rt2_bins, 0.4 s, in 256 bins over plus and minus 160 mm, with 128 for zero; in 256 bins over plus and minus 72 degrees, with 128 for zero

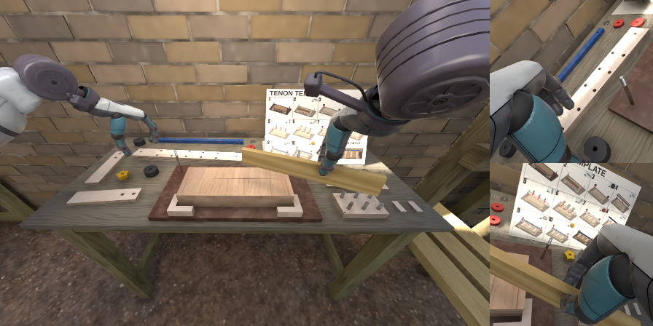R 595 -128 188, 3 8 -100, 96 -28 1, 10, tips 23 43 153, 30 73 155, 6 73 154. L 694 444 135, 0 0 -100, -94 34 0, 76, tips 22 -10 153, 30 -106 155, 6 -107 154. Camera 264 13 422, 79 12 -60, 15 -99 0

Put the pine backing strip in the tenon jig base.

0 119 176 119 129 128 146 255 128 128 128 128 128 128 128 128 128 128 128 128 128 128 128 91 128 128 128 128 128 128 128 128 128
